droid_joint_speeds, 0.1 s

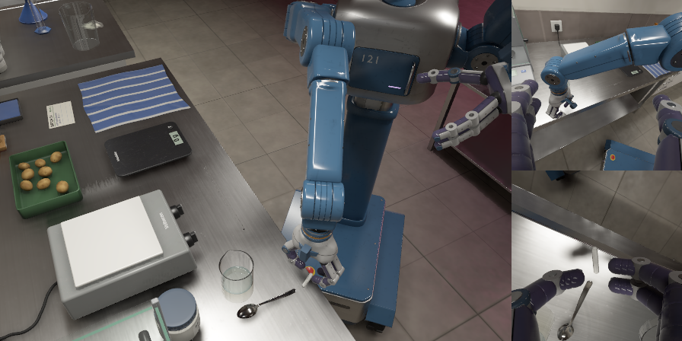R joints 116 -19 57 9 -58 -60, 656 -57 937, -1 0 -100, 30 95 0, 24, tips 0 -21 130, 12 20 131, -12 20 131. L joints 172 16 107 54 -66 -10, 513 90 1305, 17 -88 -44, -96 -25 12, 126, tips 0 75 145, 12 -74 147, -12 -74 147. Torso joints 755. Camera 1162 -18 1729, -68 -22 -70, -31 95 0

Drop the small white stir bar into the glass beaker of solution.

[-0.20, 0.01, -0.09, -0.09, 0.11, 0.05, 0.83, 0.000, 0.000, 0.000, 0.000, 0.000, 0.000, 0.000, 0.000, 0.000, 0.01, 0.01, 0.01, -0.01, 0.01, 0.00, 0.00, 0.000, 0.000, 0.000, 0.000, 0.000, 0.000, 0.000, 0.000, 0.000, 0.001]
